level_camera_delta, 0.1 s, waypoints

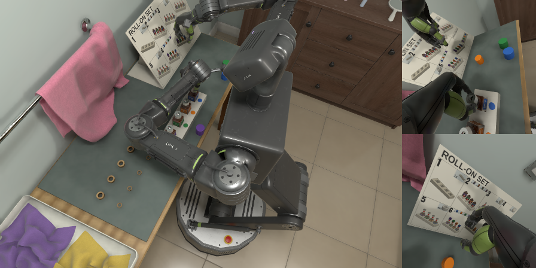R -19 854 953, 0 100 -1, -77 1 64, 33, tips 15 23 124, 23 71 125, 6 71 125, -10 41 66, -21 39 60. L 28 939 760, 0 100 -5, 26 -5 -96, 11, tips 16 -28 124, 16 -63 125, 6 -45 62, -10 -43 56, -22 -42 50. Base. Camera 1836, 5 87 49, 100 -6 0

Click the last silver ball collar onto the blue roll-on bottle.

R500500500500499501501t500500500i500500500m500500501r500500500l500499500 L499503500501500500489t502477493i503522491r500500500l501501501 B499500500
